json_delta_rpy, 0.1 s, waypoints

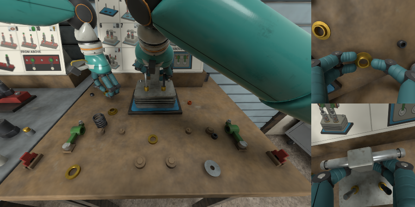R 531 3 101, 67 1 -74, -9 -99 -9, 25, tips 0 -20 145, 12 20 146, -12 24 147. L 529 185 22, 0 1 -100, 56 83 0, 24, tips 0 22 129, 12 -19 131, -12 -19 131. Base. Head 0 40. Camera 194 0 251, 77 0 -64, 0 -100 0

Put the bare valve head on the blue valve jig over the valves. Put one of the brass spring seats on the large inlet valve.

{"right": {"position": {"x": -1.1, "y": 0.0, "z": 0.4}, "rotation": {"roll": 0.0, "pitch": 0.9, "yaw": 0.0}, "grip": 0.10, "thumb": {"thumb_x": 0.0, "thumb_y": -0.6, "thumb_z": 0.0}}, "left": {"position": {"x": 0.7, "y": -0.6, "z": 1.3}, "rotation": {"roll": -0.3, "pitch": -0.1, "yaw": -0.3}, "grip": 0.07, "thumb": {"thumb_x": 0.0, "thumb_y": -7.7, "thumb_z": -3.9}, "index": {"index_x": 0.0, "index_y": 5.8, "index_z": -3.2}, "middle": {"middle_x": 0.0, "middle_y": 5.8, "middle_z": -3.2}}, "base": {"forward": 0.1, "left": -0.1, "turn_left": 0.0}, "head": {"pan": 0.4, "tilt": -0.1}}
